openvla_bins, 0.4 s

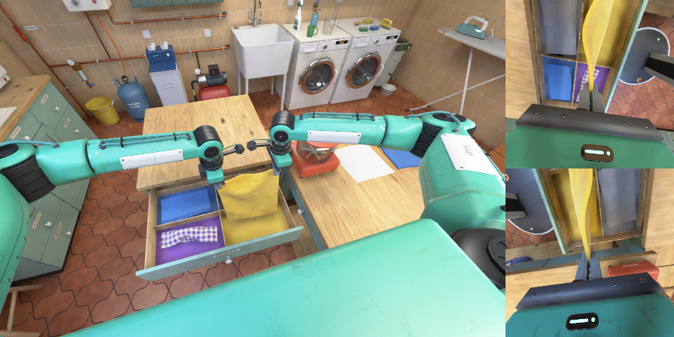R 86 11 718, 0 62 78, -27 -76 60, 3. L -122 59 684, 0 62 79, 27 76 -60, 3. Base. Camera 1598, 0 -62 -78

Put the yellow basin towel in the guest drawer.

133 153 128 137 126 130 0 134 154 128 137 125 128 0 128 128 128
